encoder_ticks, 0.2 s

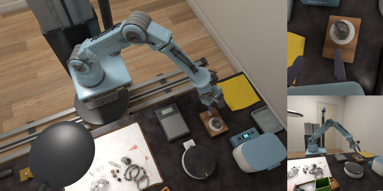R joints -55 41 -10 87 -38 24 -130, 552 475 75, 59 22 -78, 35 -94 0, 72. Torso joints 355. Camera 746 44 970, -39 17 -91, 39 92 0
1418,2514,1929,3036,1612,2320,570,72,355

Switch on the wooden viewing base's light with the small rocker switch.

1407,2457,1936,3066,1603,2355,557,72,355
